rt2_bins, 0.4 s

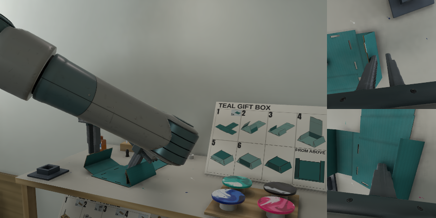R 589 17 16, -9 55 -83, 14 -82 -56, 0. L 551 200 70, 0 0 -100, -19 98 0, 22. Base. Camera -81 -884 421, 68 72 -15, 73 -69 -1

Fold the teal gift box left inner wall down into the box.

0 128 128 128 128 128 128 255 132 107 133 129 128 128 121 128 128 128
